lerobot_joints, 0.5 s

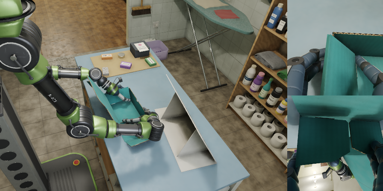R joints 12 13 61 71 -74 149, 505 -102 66, -32 81 -49, -93 -36 1, 126, tips 0 -75 146, 12 76 146, -12 71 148. L joints -11 -11 90 49 -40 55, 531 104 32, 73 4 -69, 1 -100 -6, 47, tips 0 46 146, 12 -19 146, -12 -16 147. Torso joints 745. Base. Camera 142 -864 1025, 34 64 -69, 91 -42 6
{"right_j1.pos": 11.6, "right_j2.pos": 12.9, "right_j3.pos": 60.6, "right_j4.pos": 70.8, "right_j5.pos": -73.8, "right_j6.pos": 149.0, "right_grip.pos": 100, "right_thumb_x.pos": 0.0, "right_thumb_y.pos": -75.0, "right_thumb_z.pos": 145.6, "right_index_x.pos": 11.5, "right_index_y.pos": 75.6, "right_index_z.pos": 145.9, "right_middle_x.pos": -11.5, "right_middle_y.pos": 71.4, "right_middle_z.pos": 147.9, "left_j1.pos": -11.1, "left_j2.pos": -11.2, "left_j3.pos": 90.2, "left_j4.pos": 49.0, "left_j5.pos": -40.2, "left_j6.pos": 55.2, "left_grip.pos": 37, "left_thumb_x.pos": 0.0, "left_thumb_y.pos": 46.3, "left_thumb_z.pos": 145.5, "left_index_x.pos": 11.5, "left_index_y.pos": -18.7, "left_index_z.pos": 146.3, "left_middle_x.pos": -11.5, "left_middle_y.pos": -16.4, "left_middle_z.pos": 146.8, "t1.pos": 744.7, "forward.pos": 0.0, "left.pos": 0.0, "turn_left.pos": 0.0}

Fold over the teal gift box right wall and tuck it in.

{"right_j1.pos": 15.1, "right_j2.pos": 4.0, "right_j3.pos": 71.2, "right_j4.pos": 72.9, "right_j5.pos": -65.7, "right_j6.pos": 152.0, "right_grip.pos": 93, "right_thumb_x.pos": 0.0, "right_thumb_y.pos": -73.4, "right_thumb_z.pos": 146.4, "right_index_x.pos": 11.5, "right_index_y.pos": 28.5, "right_index_z.pos": 153.3, "right_middle_x.pos": -11.5, "right_middle_y.pos": 111.3, "right_middle_z.pos": 119.9, "left_j1.pos": -10.8, "left_j2.pos": -11.2, "left_j3.pos": 89.5, "left_j4.pos": 51.0, "left_j5.pos": -39.9, "left_j6.pos": 52.3, "left_grip.pos": 0, "left_thumb_x.pos": 0.0, "left_thumb_y.pos": 5.8, "left_thumb_z.pos": 135.2, "left_index_x.pos": 11.5, "left_index_y.pos": 16.6, "left_index_z.pos": 132.2, "left_middle_x.pos": -11.5, "left_middle_y.pos": 18.6, "left_middle_z.pos": 131.1, "t1.pos": 744.3, "forward.pos": -0.1, "left.pos": 0.0, "turn_left.pos": 0.0}
